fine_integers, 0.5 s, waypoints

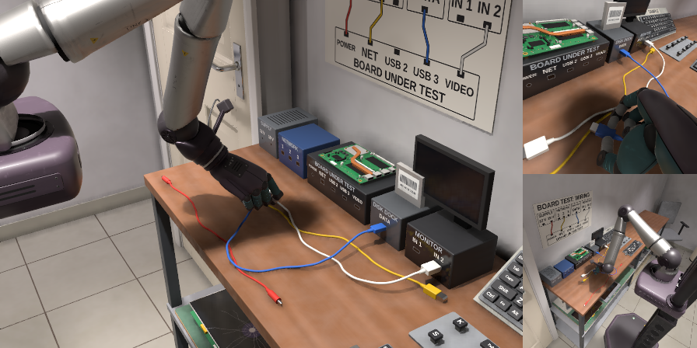R 495 37 30, 35 15 -92, 46 -89 2, 4, tips 18 33 107, 19 59 109, 6 45 63, -10 43 55, -22 42 50. Base. Camera 45 -872 637, 39 79 -47, 88 -47 -5
49467,3700,3020,-29304,-7159,-5911,435,1829,3262,10683,1932,5881,10861,643,4515,6294,-997,4336,5542,-2198,4180,5037,0,0,0

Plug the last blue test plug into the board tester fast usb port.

57027,-3008,2510,-31023,-1188,-6106,0,1928,4307,10127,2107,4730,10218,645,4513,6302,-1016,4325,5515,-2127,4101,5119,15,-1,4
